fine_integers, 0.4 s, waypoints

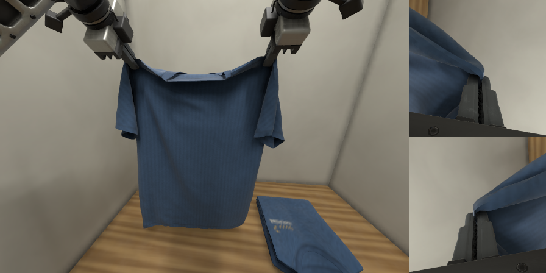R 548 -139 699, 85 -3 -53, -53 2 -85, 2. L 563 231 697, 85 -3 -53, 53 -2 85, 2. Base. Head 3 18. Camera 133 5 621, 95 5 -31, 5 -100 0
54840,-13927,69915,-15827,16406,-9102,242,56326,23053,69655,16316,15705,8729,245,0,0,0,537,3152

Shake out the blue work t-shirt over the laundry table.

54819,-13932,69931,-15835,16412,-9104,55,56300,23036,69686,16322,15710,8731,149,0,0,2,535,3156
